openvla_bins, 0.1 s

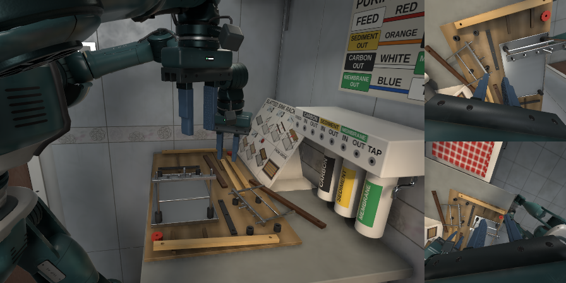R -23 -28 428, -2 95 31, -71 21 -68, 38. L 40 37 684, -3 92 39, -96 -14 25, 28. Base. Camera 432, 3 -95 -31

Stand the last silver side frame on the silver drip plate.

128 128 128 128 128 128 88 132 130 131 128 113 123 66 128 128 128
